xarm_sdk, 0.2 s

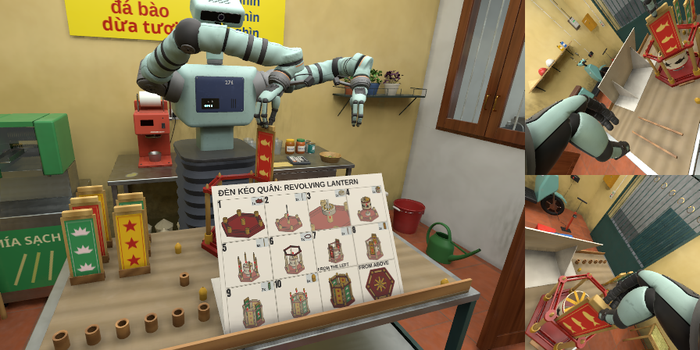R 437 37 359, 2 -3 -100, 40 -92 4, 7, tips 13 29 105, 18 48 105, 4 49 105. L 410 367 350, 0 0 -100, -87 50 0, 29, tips 12 -19 104, 17 -60 106, 3 -60 105. Base. Camera 1237 -321 510, -87 38 -33, 39 92 3
right.set_servo_cartesian([437.0, 37.4, 359.0, 177.9, -0.4, 23.6])
right.set_gripper_position(76)
right.move_thumb(13.1, 29.0, 104.8)
right.move_index(18.4, 48.5, 105.2)
right.move_middle(3.9, 49.1, 104.8)
left.set_servo_cartesian([409.7, 366.9, 350.0, -179.8, 0.0, -119.9])
left.set_gripper_position(308)
left.move_thumb(12.2, -18.5, 104.3)
left.move_index(17.3, -60.3, 105.6)
left.move_middle(3.2, -60.3, 105.4)
base.move(0.0, 0.0, 0.0)

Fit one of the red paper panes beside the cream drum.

right.set_servo_cartesian([436.8, 37.8, 353.5, 177.9, -0.4, 23.6])
right.set_gripper_position(0)
right.move_thumb(13.7, 40.7, 100.7)
right.move_index(17.6, 41.1, 102.5)
right.move_middle(4.0, 44.6, 102.9)
left.set_servo_cartesian([409.7, 366.7, 350.0, -179.9, 0.0, -119.9])
left.set_gripper_position(306)
left.move_thumb(12.3, -18.3, 104.3)
left.move_index(17.3, -60.4, 105.6)
left.move_middle(3.2, -59.6, 105.3)
